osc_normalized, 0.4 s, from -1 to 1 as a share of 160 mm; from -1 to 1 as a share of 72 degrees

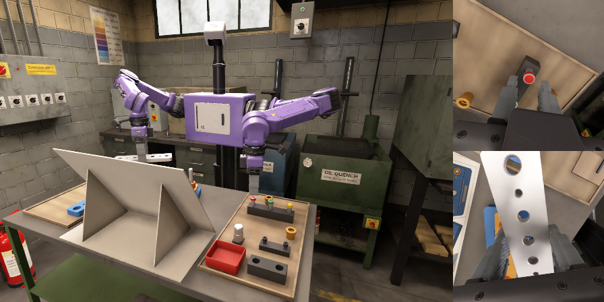R 492 -100 158, 0 -1 -100, -79 -62 0, 56. L 455 341 99, 0 1 -100, -93 -38 0, 31. Base. Camera 1122 577 453, -85 -43 -30, -45 89 -1

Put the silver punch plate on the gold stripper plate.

[-0.003, 0.471, 0.028, -0.002, 0.001, -0.159, 0.03, 0.000, 0.000, 0.000, 0.000, 0.000, 0.000, 0.33, 0.000, 0.000, 0.000]
